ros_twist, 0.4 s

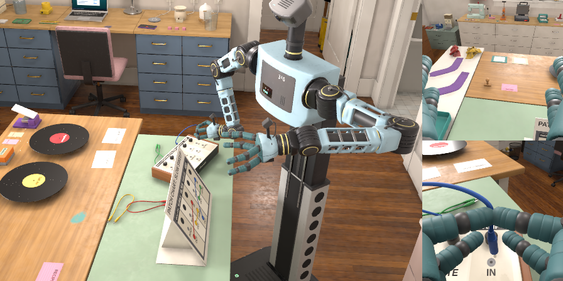R 157 -519 133, 49 -83 -26, -86 -51 0, 0, tips 19 -5 108, 19 6 108, -19 18 126, -19 -17 125. L 544 329 631, 88 -45 -15, -45 -89 0, 112, tips 19 66 131, 19 -66 131, -19 -66 131, -19 66 131. Base. Camera 1171 1223 1374, -45 -71 -54, -85 52 2

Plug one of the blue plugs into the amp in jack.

right_twist: {linear: {x: 0.006, y: -0.003, z: -0.027}, angular: {x: 0.00, y: -0.08, z: 0.00}}
right_gripper: {position: 0.000}
right_thumb: {thumb_x: 0.000, thumb_y: 0.000, thumb_z: 0.000}
right_index: {index_x: 0.000, index_y: 0.000, index_z: 0.000}
right_middle: {middle_x: 0.000, middle_y: 0.009, middle_z: 0.004}
right_ring: {ring_x: 0.000, ring_y: -0.010, ring_z: 0.004}
left_twist: {linear: {x: 0.000, y: 0.000, z: 0.000}, angular: {x: 0.00, y: 0.00, z: 0.00}}
left_gripper: {position: 0.112}
left_thumb: {thumb_x: 0.000, thumb_y: 0.000, thumb_z: 0.000}
left_index: {index_x: 0.000, index_y: 0.000, index_z: 0.000}
left_middle: {middle_x: 0.000, middle_y: 0.000, middle_z: 0.000}
left_ring: {ring_x: 0.000, ring_y: 0.000, ring_z: 0.000}
cmd_vel: {linear: {x: 0.000, y: 0.000}, angular: {z: 0.000}}
